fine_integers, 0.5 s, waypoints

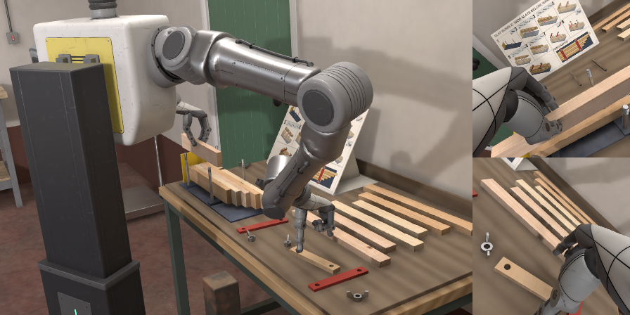R 237 -434 77, 0 0 -100, 94 -33 0, 68, tips 9 -7 134, 16 108 135, 6 47 80, -11 43 71. L 505 115 201, -5 -10 -99, -87 49 0, 12, tips 16 -37 134, 24 -66 135, 7 -66 135, -12 -65 131. Base. Camera -906 -996 716, 79 54 -31, 54 -84 -8
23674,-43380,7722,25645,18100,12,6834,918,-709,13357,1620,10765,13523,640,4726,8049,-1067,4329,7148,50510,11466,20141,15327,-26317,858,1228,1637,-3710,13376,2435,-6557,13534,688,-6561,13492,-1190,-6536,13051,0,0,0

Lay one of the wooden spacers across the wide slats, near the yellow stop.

23647,-43236,6586,25646,18100,16,3939,1285,1341,13408,1625,8600,13557,639,4724,8038,-1071,4323,7153,50554,11720,14569,15217,-26331,880,0,1237,-6511,12176,2246,-5023,12931,670,-5764,13179,-1167,-6205,12970,0,-4,-2
